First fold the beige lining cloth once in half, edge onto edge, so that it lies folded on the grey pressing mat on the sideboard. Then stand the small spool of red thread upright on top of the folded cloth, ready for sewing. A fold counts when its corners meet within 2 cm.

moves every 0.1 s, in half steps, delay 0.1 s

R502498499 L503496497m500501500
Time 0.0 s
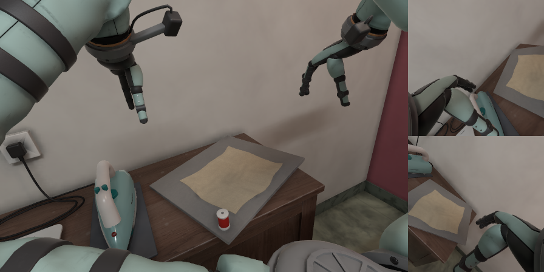C526 R556538362500600500460500592081t513490603i518589604m503590605e635495369 L466527344500600500540500408081t513510603i518411604m503410605e445524268

R494504511500494500500t500506501i500494501m500494500 L504506507500504500500t500494501i500506501m500506500
R481512530500486500500t500511501i500489501m500488500 L504520523500508500500t500489501i500511501m500512500
R467524550500482500500t500511501i500488501m500488500 L505534539500512500500t500488501i500512501m500512500
R455532567501480502500t500512500i500489500m500488500 L505546551500514500500t500488500i500511500m500512500
R450536573501480502500t500511500i500489500m500488500 L506552556500514500500t500489500i500511500m500512500
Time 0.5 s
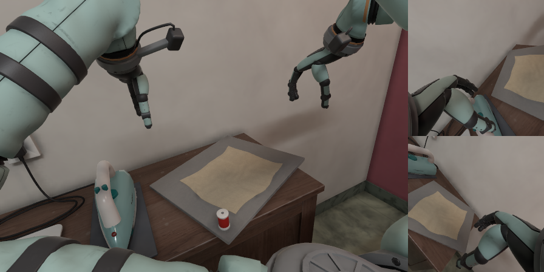C526 R550543370501600500450501587064t513501605i518577606m503578605e633501374 L467533350500600500534500406064t513499605i518423606m504423605e444526271

R448536575501480502500t500512500i500490500m500488500 L508552554501512502500t500488500i500510500m500512500
R449536572500480503500t500512500i500489500m500488500 L508550554501512502500t500488500i500511500m500512500
R449536572500480503500t500511500i500489500m500489500 L508550554503514500500t500489500i500511500m500510500
R448536575501478502500t500508500i500494500m500495500 L506552556503514500500t500495500i500506500m500505500
R447536576503478503500t500503500i500496500m500497500 L506554556500512500500t500497500i500504500m500503500
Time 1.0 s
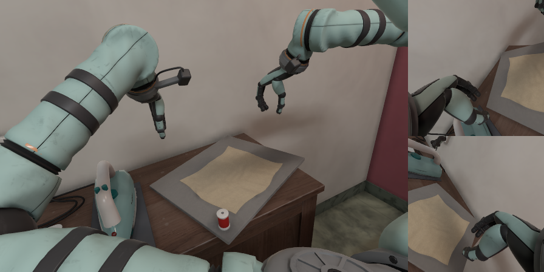C526 R534554393501600499433502574028t513519605i518559606m503559605e623521386 L468550368500600500520500402028t513482605i518441606m504441605e443538285

R447538576503480503500t500502499i500496499m500498499 L506554556500512500500t500498499i500504499
R448536575501480502500t501509498i500492498m500495499 L506554556503514500500t501489498i500509498m500505499
R448536575501480502500t500501500i500500499m500499500 L507554553503514500500t500498500i500502500m500501500
R447538573503480503500i500503501 L507558547501512502500i500497501
R450546571503480503500i500504501 L506562543501512502500e516556536
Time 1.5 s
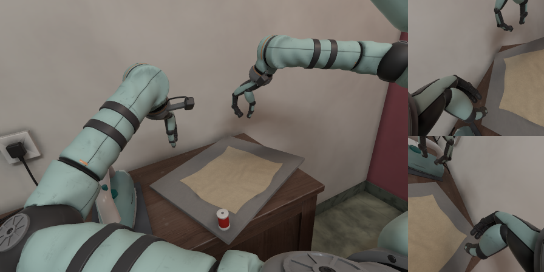C526 R520564413501600499421502561019t513524604i518555604m503556605e613533388 L470565382500600499509499400019t513476604i518446605m504444605e445548294

R453552565503480503500m500501500 L505566536501512502500m500499500
R461562556503480503500 L504568529501512502500t500501500i500499500
R470568542503480503500 L504566523502514499500
R480568528503480503500 L505558514502514499500
R489562515501482502500 L502548506501512502500
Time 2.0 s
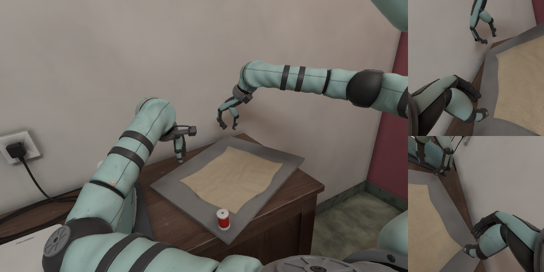C526 R509584430500600499410501543024t513521605i518558605m503558605e594548385 L470586391500600500495500400024t513479604i518442606m504442605e449564300

R495550504501488502500 L504538502501508502500
R500538500 L503530500
R502522499 L503518500
R503506497
hold
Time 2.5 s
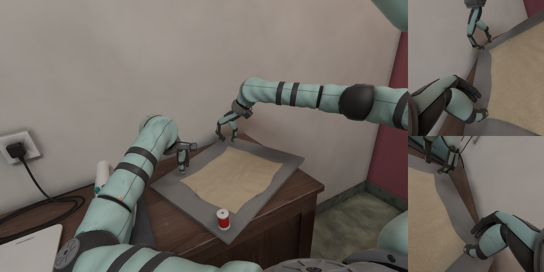C526 R508593431500600500407500538024t513521605i518558605m503558605e592554384 L470593392500600500491500400024t513479604i518442606m504442605e450568300

R505496496 L503496497
hold
hold
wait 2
R506492495 L503492497
hold
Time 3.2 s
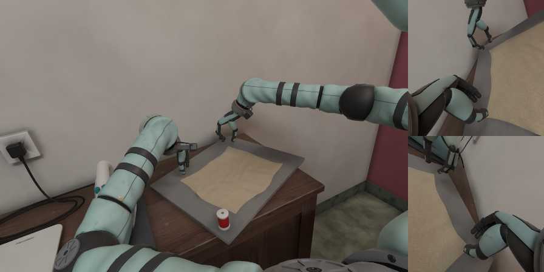C526 R508593431500600500407500538024t513521605i518558605m503558605e592554384 L470593392500600500491500400024t513479604i518442606m504442605e450568300

L504494499
R505496496500498500500
hold
hold
R507504499 L502504499
